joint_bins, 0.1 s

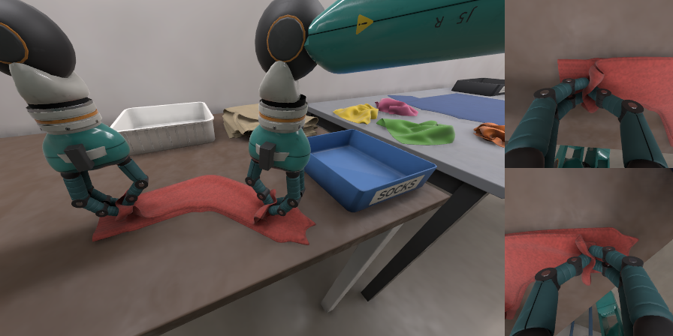R joints 81 28 -79 92 -103 80 12, 413 7 31, 0 1 -100, -37 -93 -1, 0, tips 0 -6 143, 12 8 145, -12 8 145. L joints 72 74 -84 117 -101 68 5, 373 273 30, -1 0 -100, 55 -84 -1, 0, tips 0 6 142, 12 -8 145, -12 -8 144. Torso joints 485. Base. Head 8 35. Camera 195 12 258, 81 11 -57, 14 -99 0

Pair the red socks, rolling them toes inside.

127 128 128 128 127 127 128 0 128 128 128 128 128 128 128 128 128 127 127 128 128 127 127 129 0 128 128 128 128 128 128 128 128 128 128 128 128 128 128 128
